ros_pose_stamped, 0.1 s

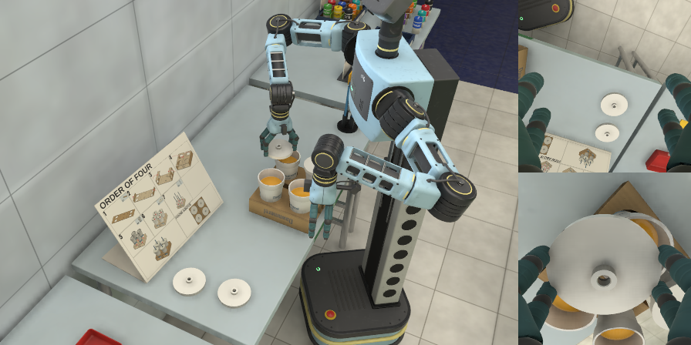R 349 -85 190, 0 0 -100, -98 -18 0, 87, tips 19 -52 131, 19 51 131, -19 51 131, -19 -53 132. L 319 400 335, 0 0 -100, 25 97 0, 104, tips 19 60 131, 19 -60 131, -19 -60 131, -19 60 131. Base. Camera 602 1322 1325, -10 -74 -66, -99 13 0
right_pose: {position: {x: 0.3494, y: -0.0846, z: 0.1901}, orientation: {x: 0.769, y: -0.640, z: 0.000, w: 0.001}}
right_gripper: {position: 0.0873}
right_thumb: {thumb_x: 0.0189, thumb_y: -0.0520, thumb_z: 0.1311}
right_index: {index_x: 0.0186, index_y: 0.0514, index_z: 0.1313}
right_middle: {middle_x: -0.0186, middle_y: 0.0514, middle_z: 0.1312}
right_ring: {ring_x: -0.0186, ring_y: -0.0529, ring_z: 0.1315}
left_pose: {position: {x: 0.3193, y: 0.4002, z: 0.3345}, orientation: {x: 0.128, y: 0.992, z: -0.001, w: 0.001}}
left_gripper: {position: 0.1039}
left_thumb: {thumb_x: 0.0186, thumb_y: 0.0601, thumb_z: 0.1309}
left_index: {index_x: 0.0186, index_y: -0.0600, index_z: 0.1308}
left_middle: {middle_x: -0.0186, middle_y: -0.0604, middle_z: 0.1314}
left_ring: {ring_x: -0.0186, ring_y: 0.0601, ring_z: 0.1309}
base: {forward: 0.0000, left: 0.0000, turn_left: 0.000}

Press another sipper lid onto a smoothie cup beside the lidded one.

right_pose: {position: {x: 0.3465, y: -0.0769, z: 0.1896}, orientation: {x: 0.770, y: -0.638, z: -0.003, w: -0.001}}
right_gripper: {position: 0.0728}
right_thumb: {thumb_x: 0.0183, thumb_y: -0.0296, thumb_z: 0.1311}
right_index: {index_x: 0.0186, index_y: 0.0152, index_z: 0.1281}
right_middle: {middle_x: -0.0186, middle_y: 0.0143, middle_z: 0.1280}
right_ring: {ring_x: -0.0186, ring_y: -0.0162, ring_z: 0.1294}
left_pose: {position: {x: 0.3192, y: 0.3998, z: 0.3346}, orientation: {x: 0.128, y: 0.992, z: -0.001, w: 0.001}}
left_gripper: {position: 0.1035}
left_index: {index_x: 0.0186, index_y: -0.0597, index_z: 0.1306}
left_middle: {middle_x: -0.0186, middle_y: -0.0603, middle_z: 0.1314}
left_ring: {ring_x: -0.0186, ring_y: 0.0597, ring_z: 0.1309}
base: {forward: 0.0000, left: 0.0001, turn_left: 0.000}
